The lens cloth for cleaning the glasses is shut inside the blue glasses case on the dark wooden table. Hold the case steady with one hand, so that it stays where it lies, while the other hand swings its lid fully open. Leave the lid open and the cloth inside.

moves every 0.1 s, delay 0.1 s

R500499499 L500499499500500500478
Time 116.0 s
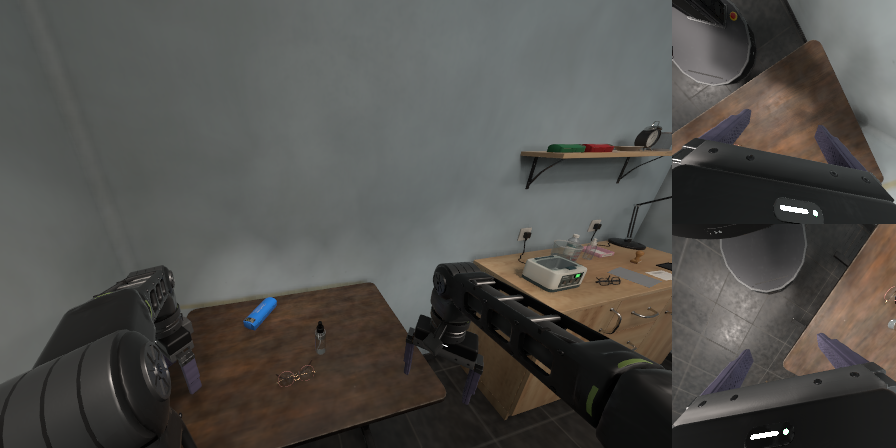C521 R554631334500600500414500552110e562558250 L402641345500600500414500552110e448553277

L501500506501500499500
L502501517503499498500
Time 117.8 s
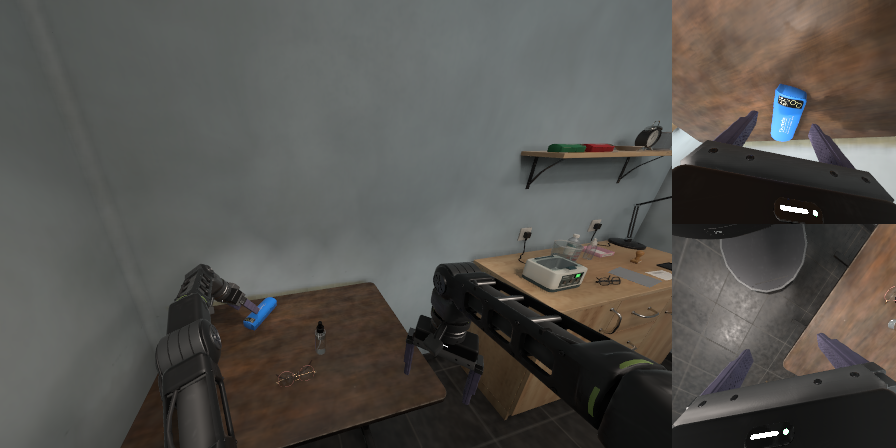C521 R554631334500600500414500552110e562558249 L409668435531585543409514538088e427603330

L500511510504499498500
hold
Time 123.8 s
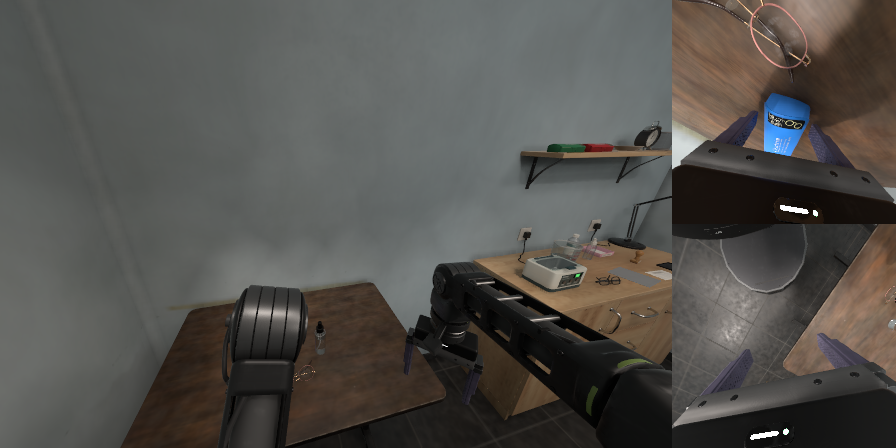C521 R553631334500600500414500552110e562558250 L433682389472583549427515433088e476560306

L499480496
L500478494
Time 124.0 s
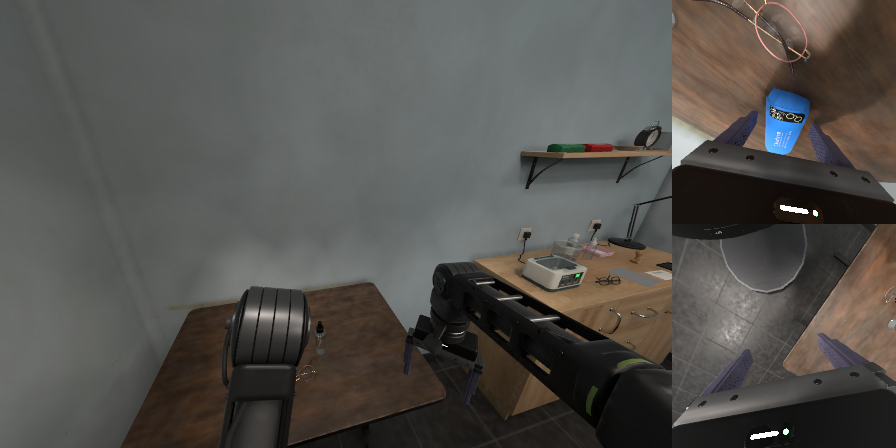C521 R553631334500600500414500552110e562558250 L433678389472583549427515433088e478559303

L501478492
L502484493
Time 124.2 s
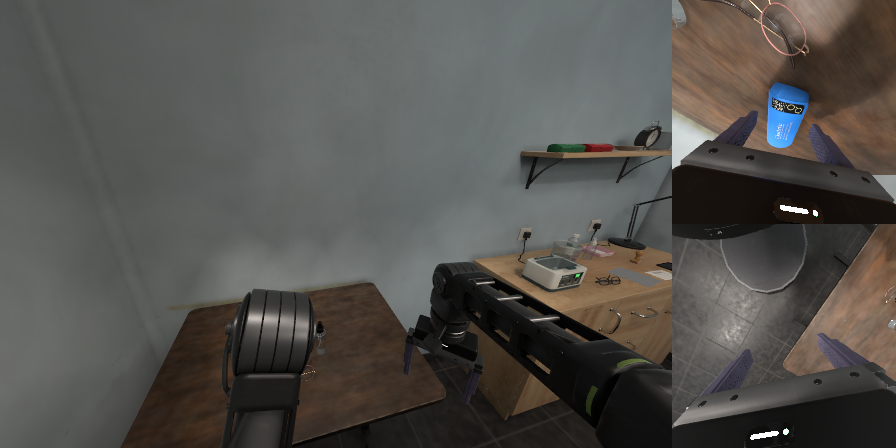C521 R553631334500600500414500552110e562558250 L433673388472583549427515433088e480557299

L501493497
L500498499
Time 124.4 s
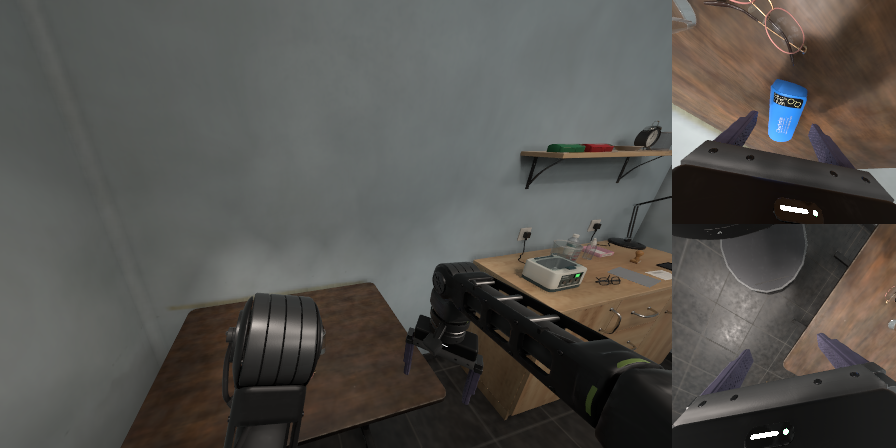C521 R553631334500600500414500552110e562558250 L433670387472583549427515433088e481557298

hold
hold
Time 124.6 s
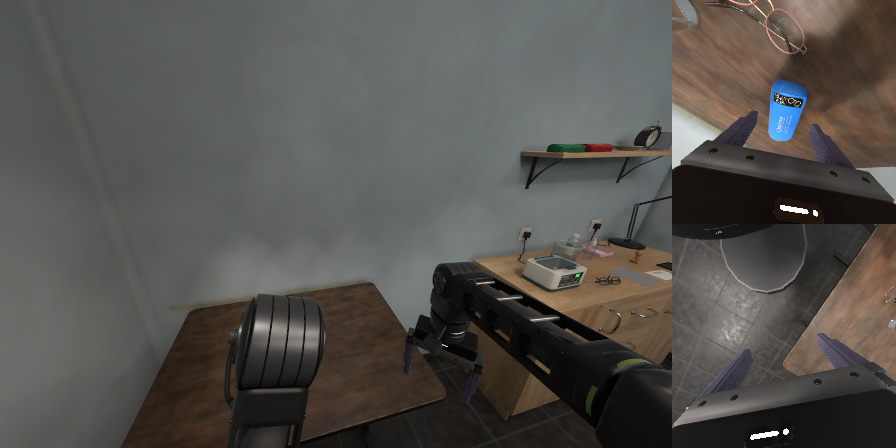C521 R553631334500600500414500552110e562558250 L433670387472583549427515433088e482557298

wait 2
L500498498
hold
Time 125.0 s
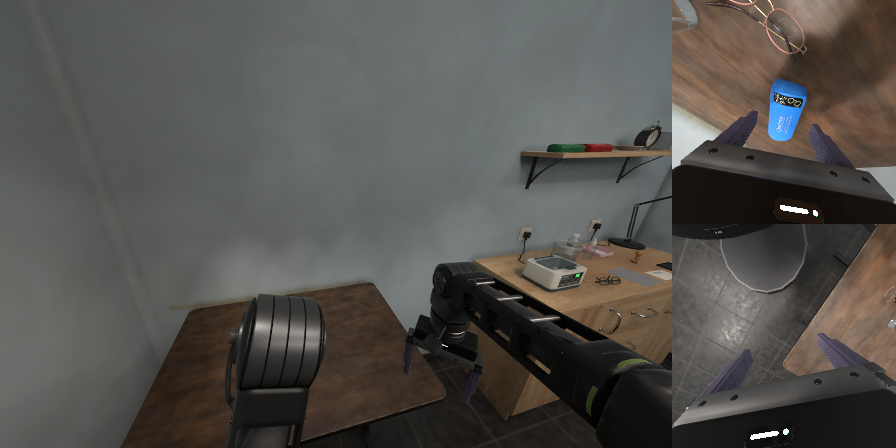C521 R553631334500600500414500552110e562558250 L433670387472583549427515433088e482557298

hold
R499500500501500500478 L500499499500500500522
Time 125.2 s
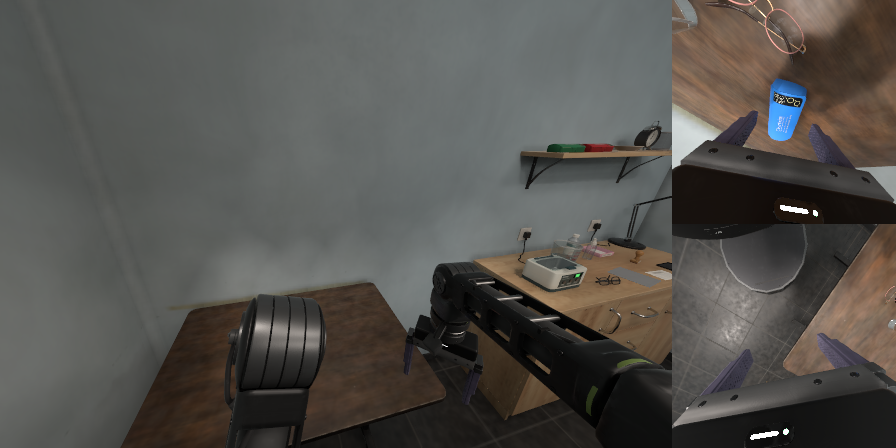C521 R553631334500600500414500552110e562558250 L433670386472583549427515433088e482557298

R491501503502497501500 L500498499500500498500
R480503507503493503500 L499498500500501496500
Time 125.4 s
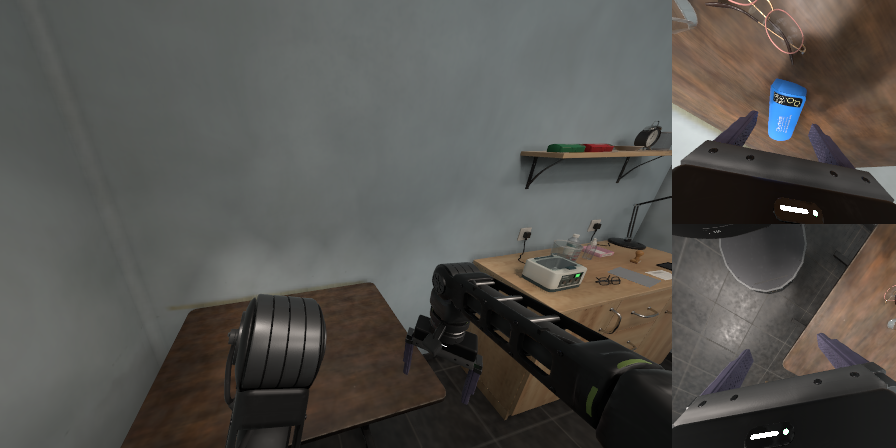C521 R552631335499600501413499550108e561558250 L433670386473583549428516433092e480557297

R470504511505491504500 L498497501501502495500
R462505515507489504500 L498496502501502494500
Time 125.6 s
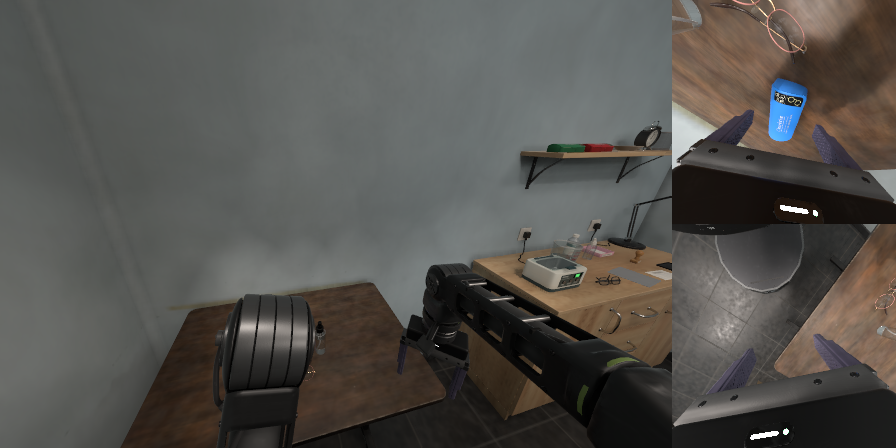C521 R545632337496600504410495544090e560558251 L432669387477584550427519434110e476556296

R451507519509485504500 L497495503501502492500
R445510523511483505500 L496495503501502491500e462497493
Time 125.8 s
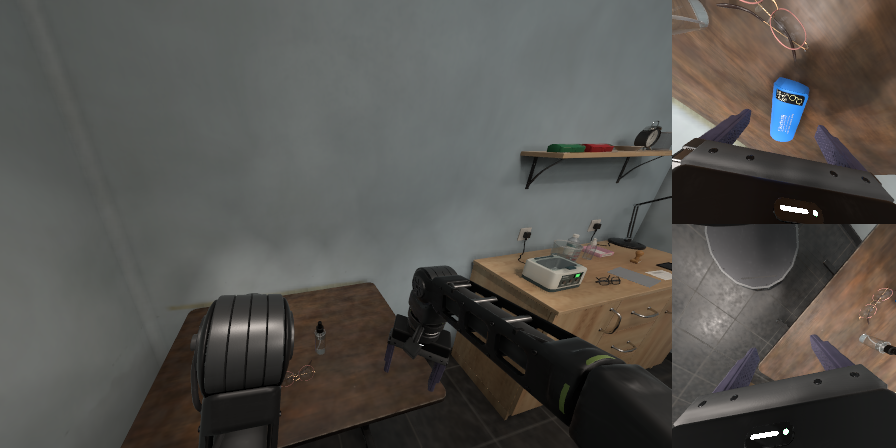C521 R534634342493599510406490533088e558559253 L432668388483585550428524435110e469555295

R443511525512483505500 L495495502500502490500
R443511525513482505500 L496493503500503490500
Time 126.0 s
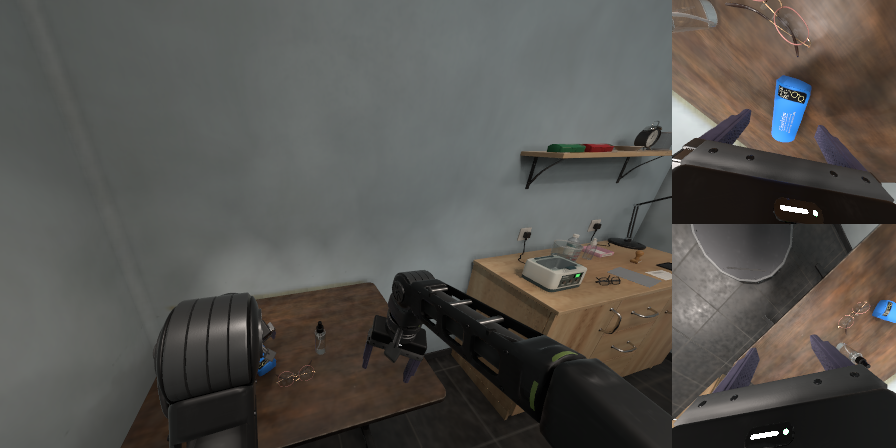C521 R522637348487598517403484519088e556560256 L431668389490586551429529436110e461554294

R444511525514482504500 L496494503501503490500
R445511524515483503500 L496494502501503490500
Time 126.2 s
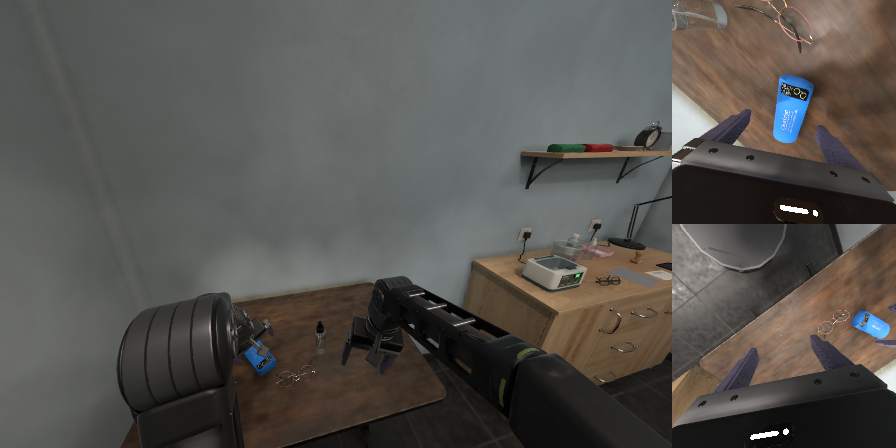C521 R509640354482595524402480503088e553562259 L430666390498586551430535438110e454555292

R444512522515483503500 L495494502500503490500
R444513521515483502500 L496494503500502490500
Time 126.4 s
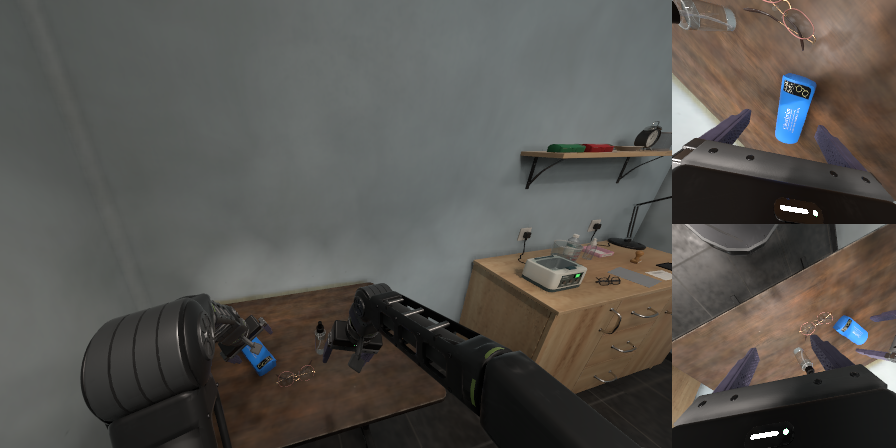C521 R496643359476592532403479488088e549564262 L429665390506586551431540440110e448556291

R444513523516484501500 L496494503500502490500
R443513524517484501500 L496494502500503490500
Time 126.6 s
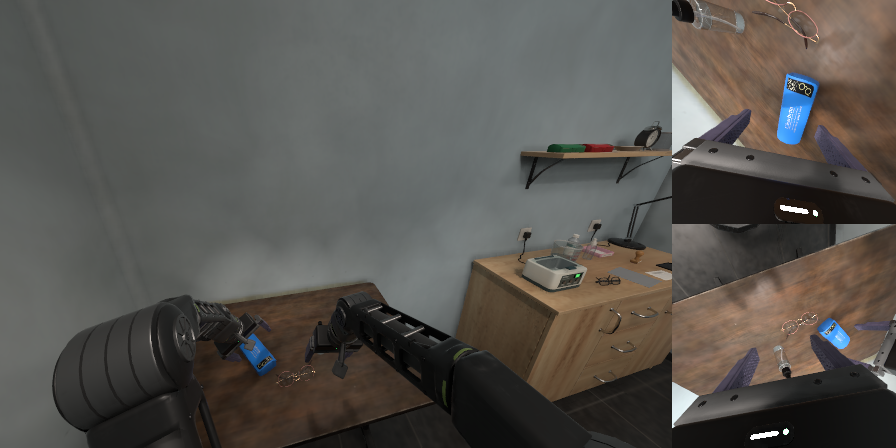C521 R484646364472588538405481474088e545567266 L428664391513585551433545441110e442558291

R443516524517484501500 L496494503500503490500
R444518524518485500500 L496494503500502490500
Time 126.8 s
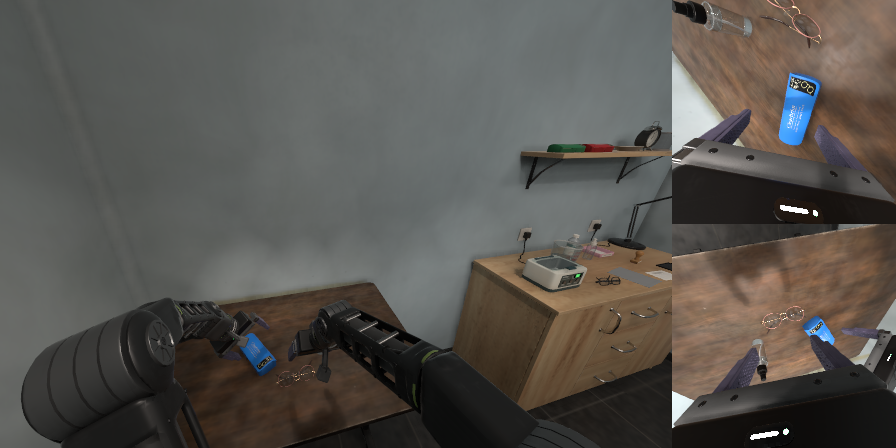C521 R471650370466583545410484460088e539572270 L427663392521584550436550442110e435560290

R445520523518486499500 L496496503499502490500
R447521522518487498500 L495497503499503490500
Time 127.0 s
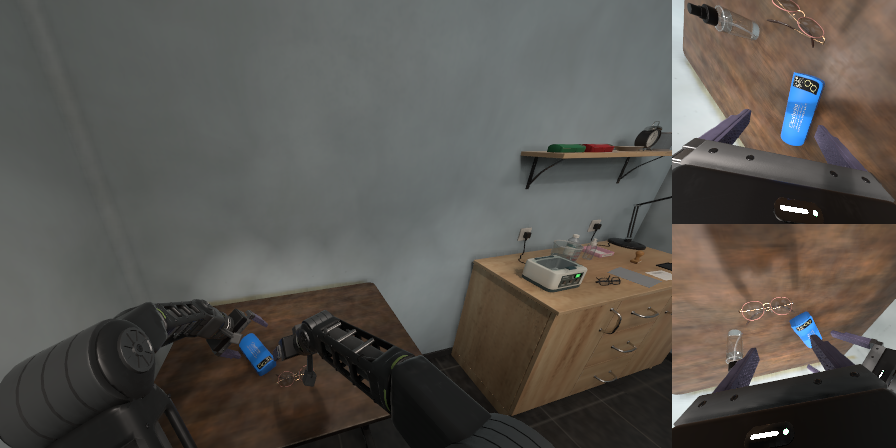C521 R459654375462577551415491449088e533578274 L426662393528582549439555443110e429563289

R453521520517488498500 L496498503500503491500
R461520517515489498500 L497499502500502492500
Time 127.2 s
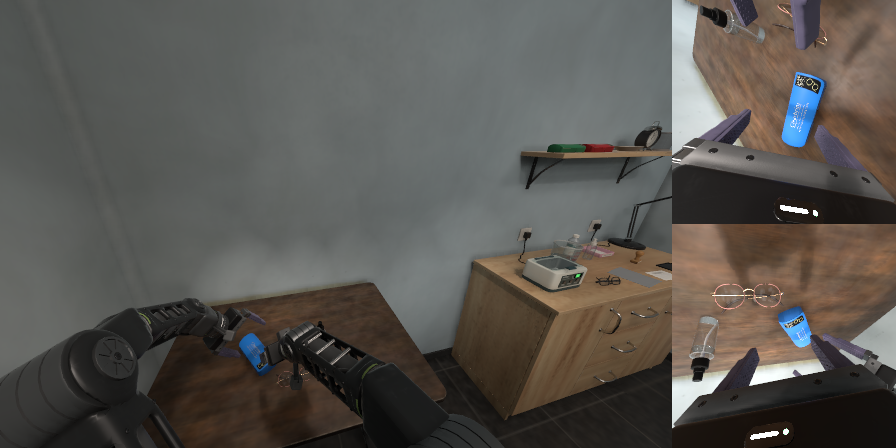C521 R448659379458571556420500440088e526585277 L425662394535580548442559444110e423567289

R469518515513492499500 L498500501500502493500
R475516512511494499500 L498501500500502495500
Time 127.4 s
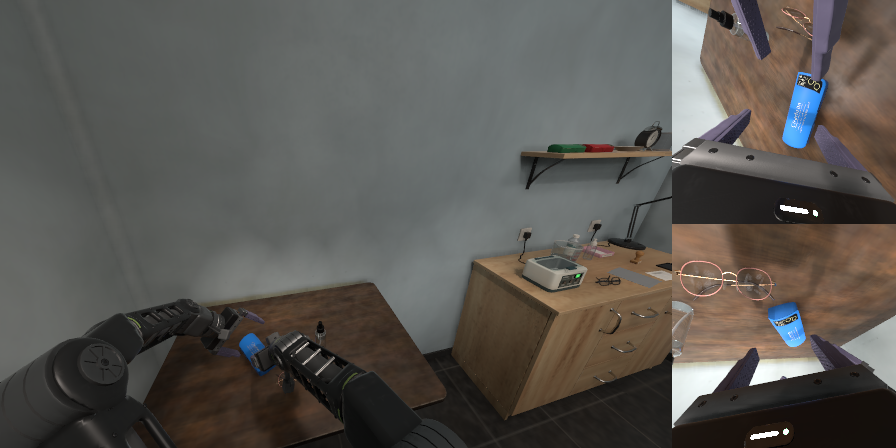C521 R440664383455566560424507435088e521592279 L425663395540578547444562445110e419571290

R482514508509495499500 L499501500500501496500
R489512506507496499500 L500501500500501497500
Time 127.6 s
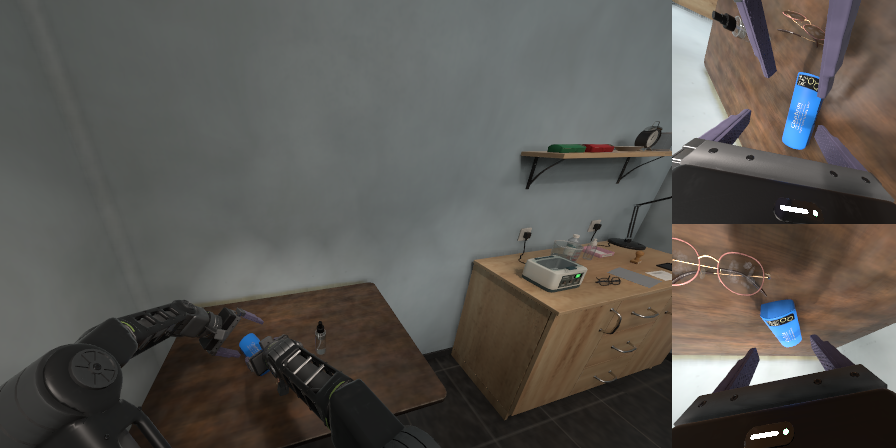C521 R436667385453563562427512433088e518597280 L424663395543577547446564445110e417573290

R496507503505498499500
L500499499500500499500
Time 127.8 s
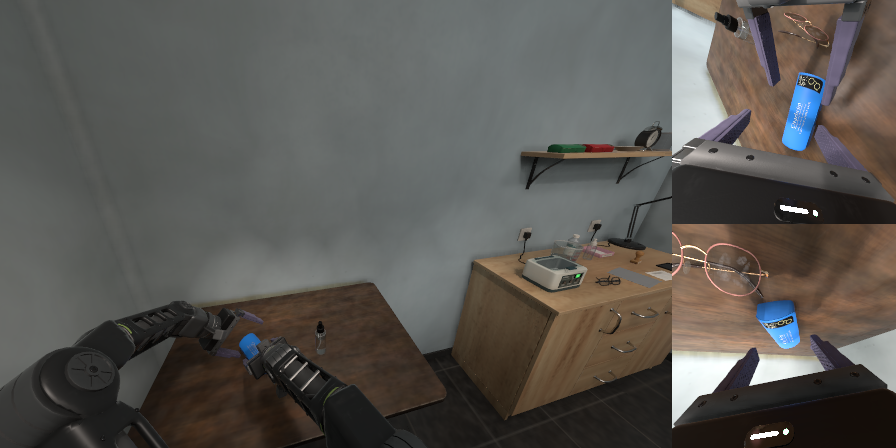C521 R435670386453561563428515432088e517599280 L424663395544577546446564445110e416574290

hold
hold
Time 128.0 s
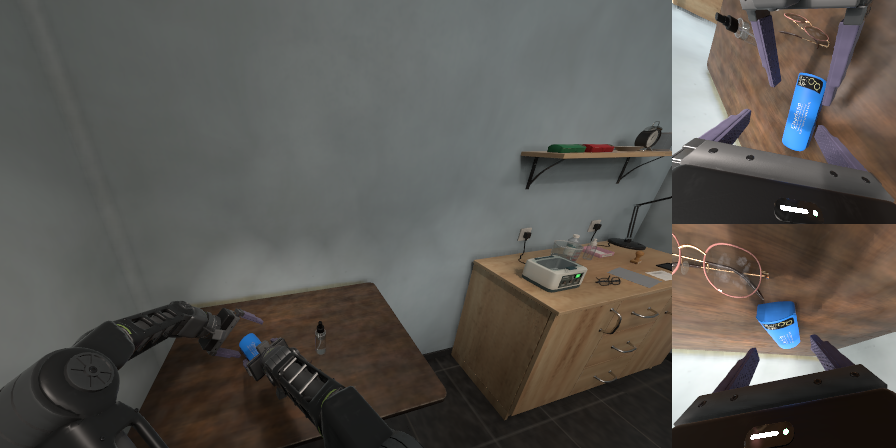C521 R435669386453561564428515432088e516599280 L424663395545576546447564445110e416574290

R500499499
hold
R500504502 L502504500
R499513506 L505514501
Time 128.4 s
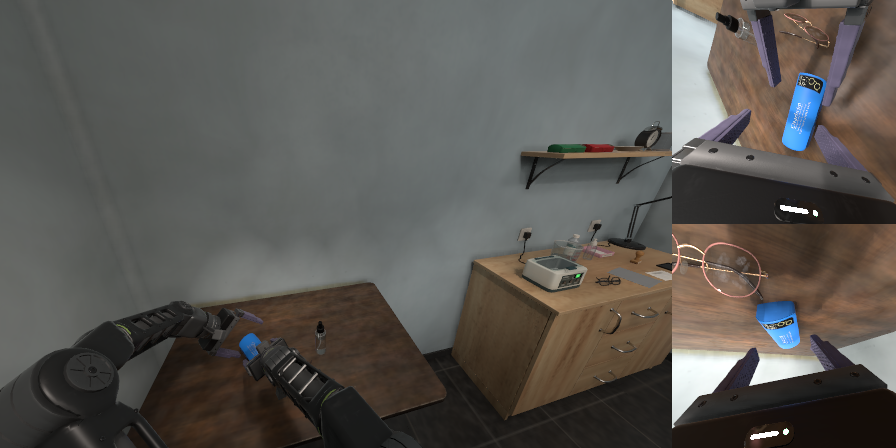C521 R434669386453561564428515432088e516599280 L424663395545576546447564445110e416574290

R499520507 L508520502
R500521505 L508520501
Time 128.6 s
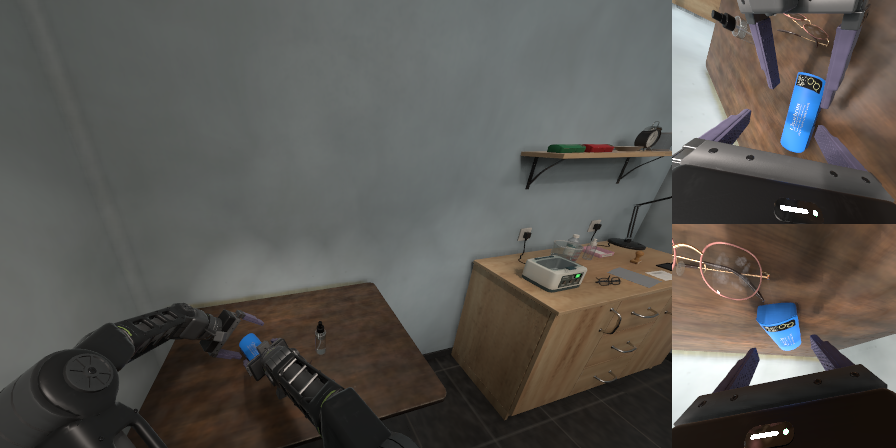C521 R434674388453561564428515432088e515605282 L425668396545576546447565445110e413577291

R501519503 L507517500
R501516501 L505512500
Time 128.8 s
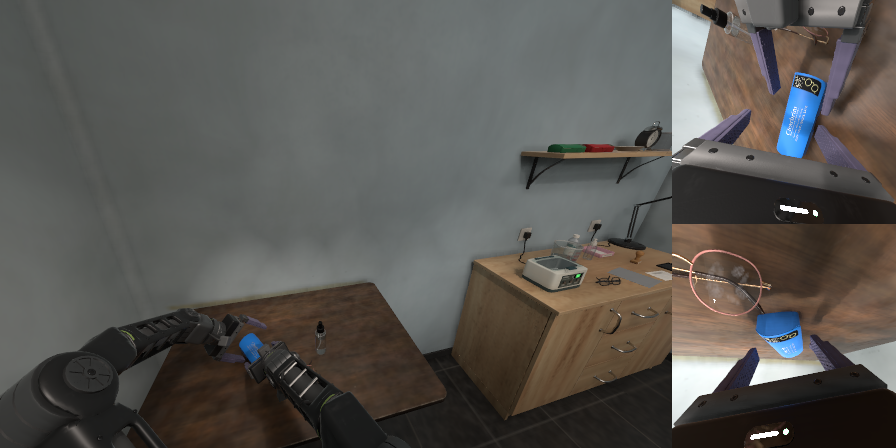C521 R434678389453561564428515432088e515608283 L427672396545576546447564445110e412579292

R501510500 L503507500
R501504499
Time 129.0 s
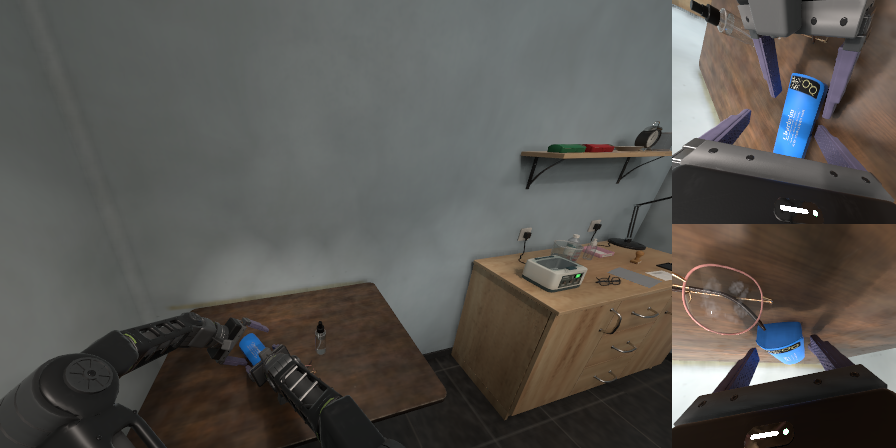C521 R434682389453561564428515432088e515610283 L428675396545576546447565445110e411580293

hold
L500499499
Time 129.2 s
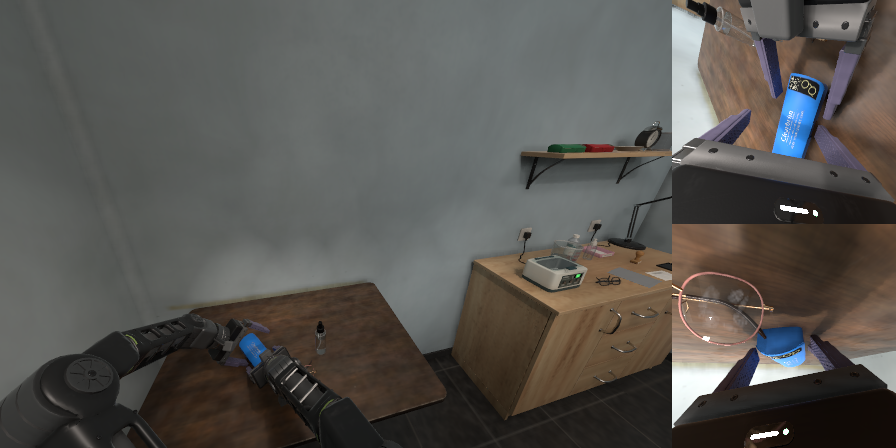C521 R434683390453561564428515432088e515611283 L428675396545576546447565445110e411580293

R501498499500500500460
R501498499500500500460
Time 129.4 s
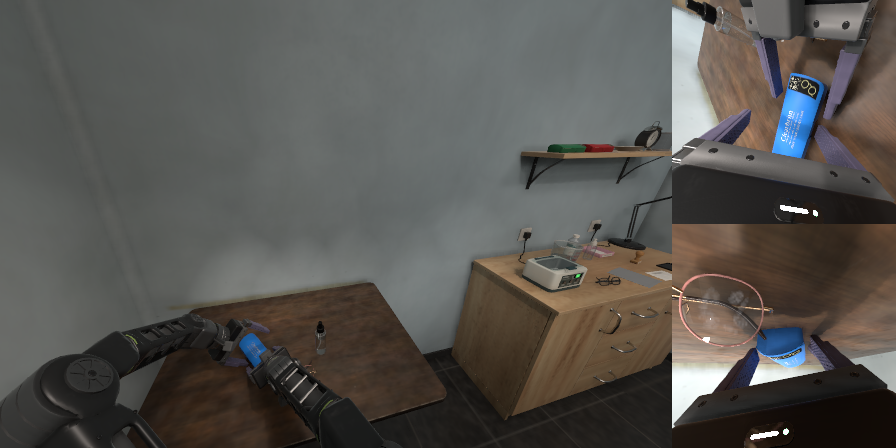C521 R434683389453561564428515432088e515611283 L428676396545576546447564445110e411580293

R500499499500500500460
R500499498500500500460
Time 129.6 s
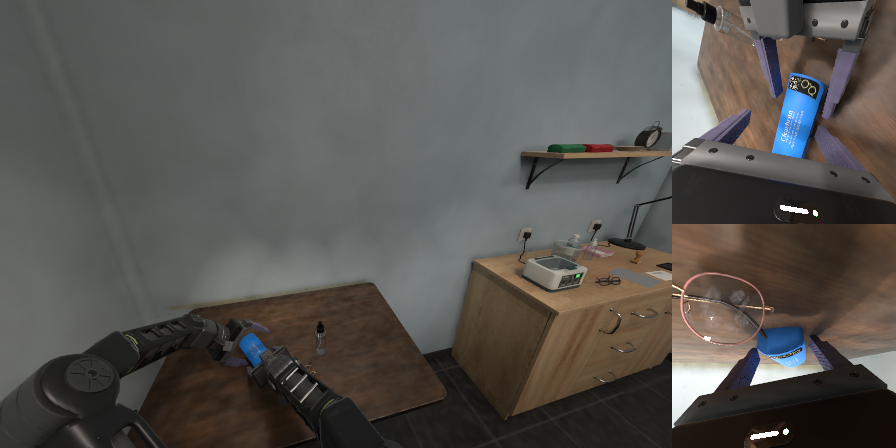C521 R434683390453561564428515432077e515611283 L428676396545576546447564445110e411580293

R501499498500500500460
R501499499500500501460
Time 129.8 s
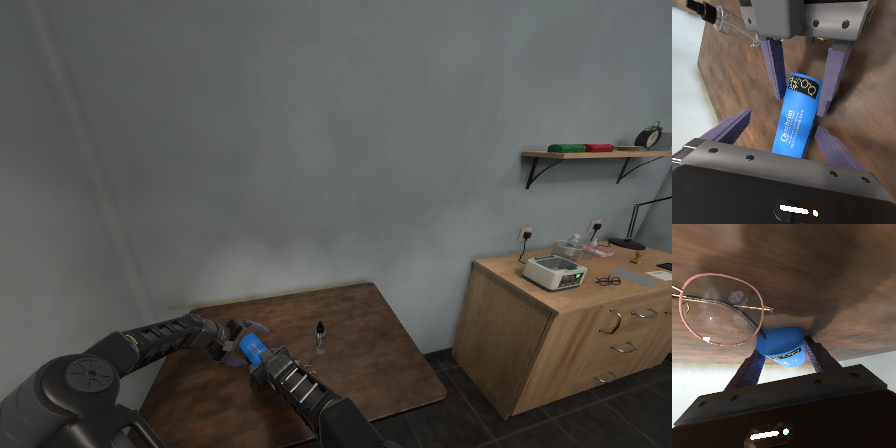C521 R434683389453561564428515432066e515610283 L428676396545576546447564445110e411580293

R501499499500500500490
R500499499500500500490
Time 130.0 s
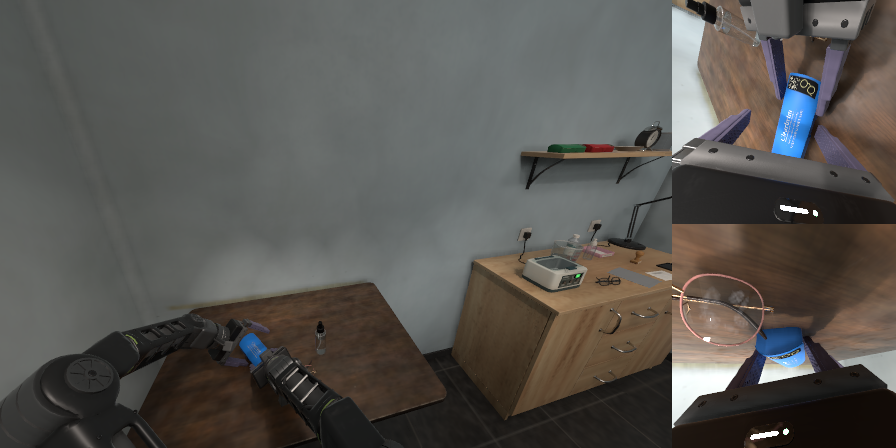C521 R434683390453561564428515432066e515610283 L428675396545576546447564445110e411580293

R500499499500500500490
hold
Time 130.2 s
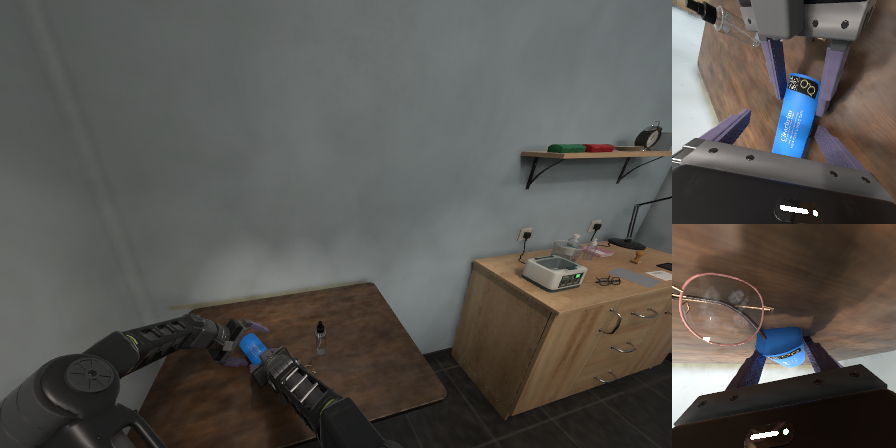C521 R434683390453561564428515432065e515611283 L428675396545576546447564445110e411580293

hold
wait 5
R501498497
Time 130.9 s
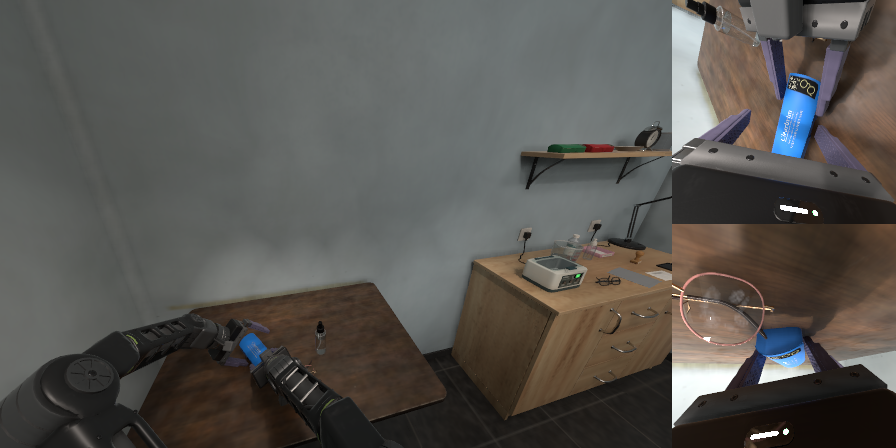C521 R434683390453561564428515432065e515611283 L428675396545576546447564445110e411580293

hold
hold
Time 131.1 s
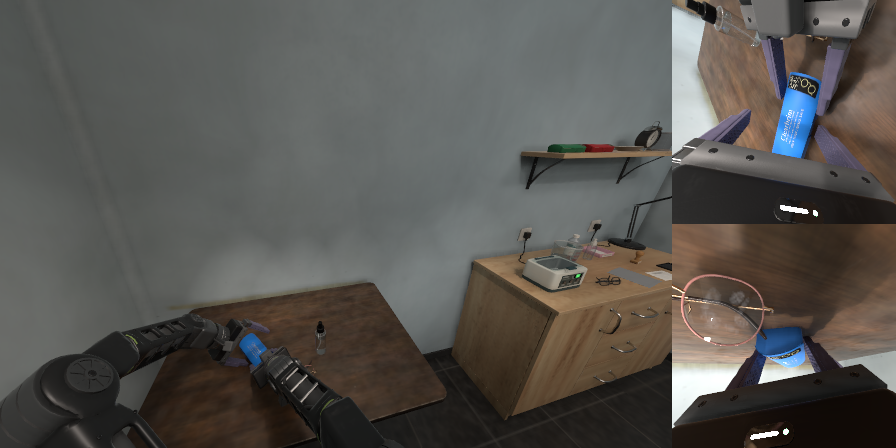C521 R434683389453561564428515432065e515610283 L428675396545576546447564445110e411580293

hold
L504499503
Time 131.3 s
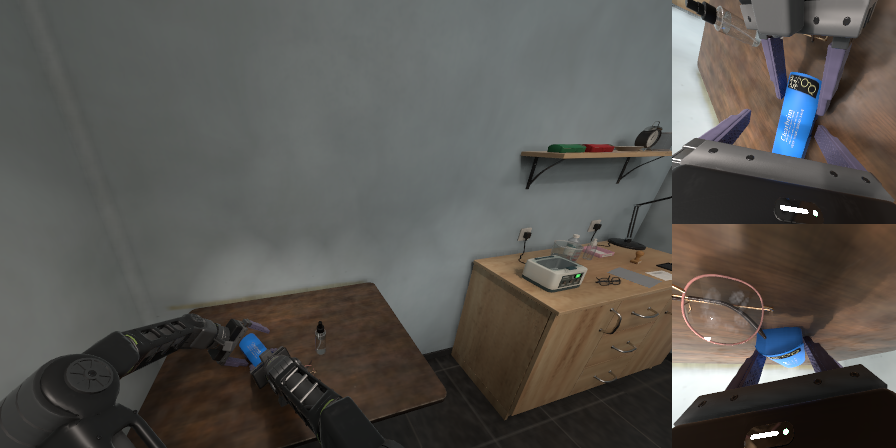C521 R434682389453561564428515432065e515610283 L428675396545576546447564445110e411580293

L508498506
L506497504
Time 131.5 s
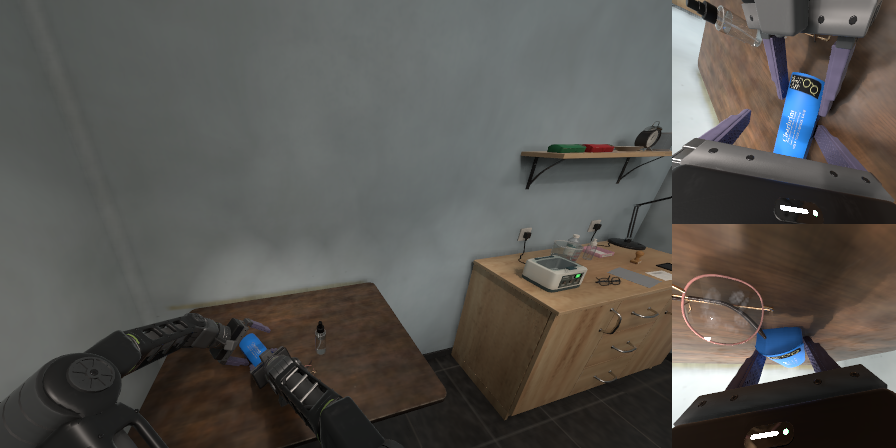C521 R435682389453561564428515432065e515610283 L430676398545577546447564445110e411580294

L503495501
L501493500
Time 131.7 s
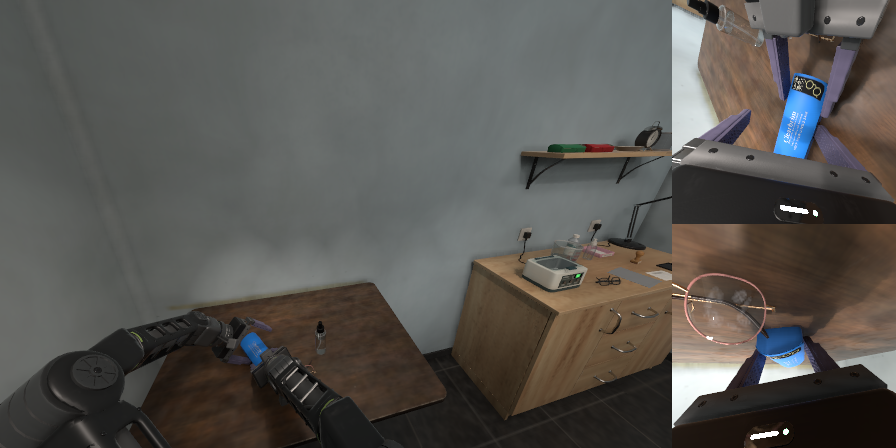C521 R435682390453561564428515433065e515610283 L430675398544577546447564445110e412580294

L501491500
L502491500
